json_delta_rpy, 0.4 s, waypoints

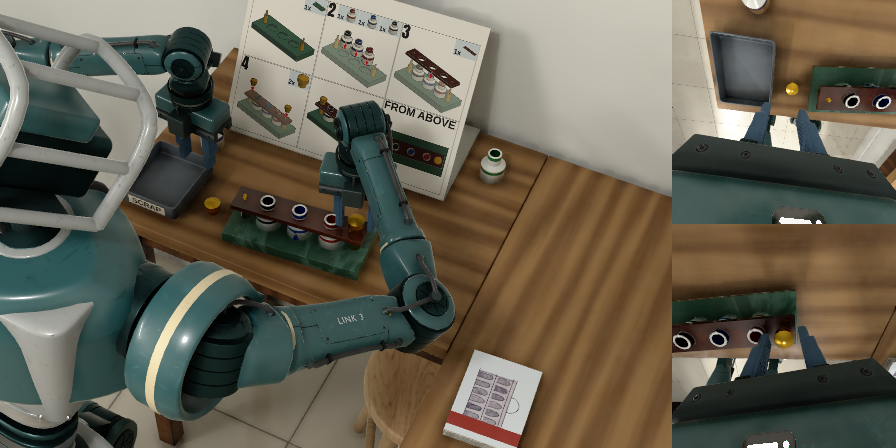R 509 -158 88, 1 1 -100, 34 -94 0, 40. L 457 107 132, 0 0 -100, 0 -100 0, 37. Base. Camera -505 -719 1412, 56 33 -76, 53 -85 2

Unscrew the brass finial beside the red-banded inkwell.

{"right": {"position": {"x": 1.0, "y": -0.2, "z": 0.0}, "rotation": {"roll": 0.0, "pitch": 0.0, "yaw": 0.1}, "grip": 0.31}, "base": {"forward": -0.2, "left": 0.1, "turn_left": 0.0}}
